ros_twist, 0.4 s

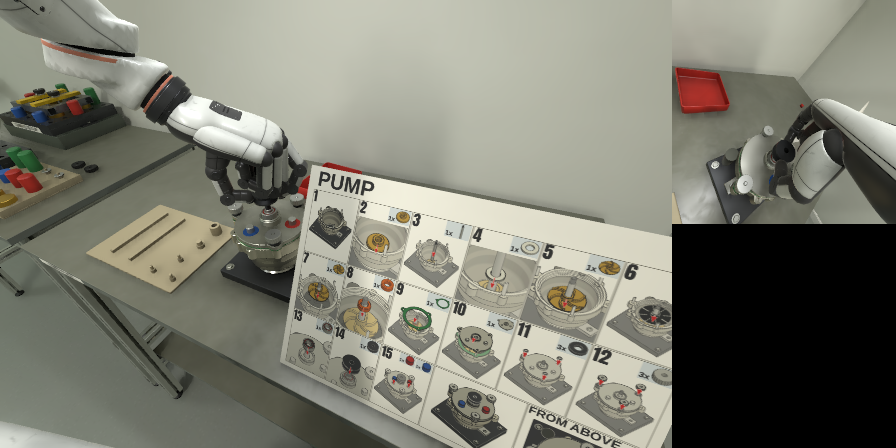R 540 -4 1021, 2 -5 -100, 31 -95 5, 20, tips 24 37 154, 24 95 156, 9 64 89, -15 61 79, -32 59 72. Camera 136 -216 1321, 76 17 -63, 18 -98 -5

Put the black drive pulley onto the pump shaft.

twist: {linear: {x: 0.001, y: -0.001, z: -0.007}, angular: {x: 0.00, y: 0.00, z: 0.00}}
gripper: {position: 0.005}
thumb: {thumb_x: 0.000, thumb_y: 0.000, thumb_z: 0.000}
index: {index_x: 0.000, index_y: 0.000, index_z: 0.000}
middle: {middle_x: 0.000, middle_y: 0.000, middle_z: 0.000}
ring: {ring_x: 0.000, ring_y: 0.000, ring_z: 0.000}
little: {little_x: 0.000, little_y: 0.000, little_z: 0.000}
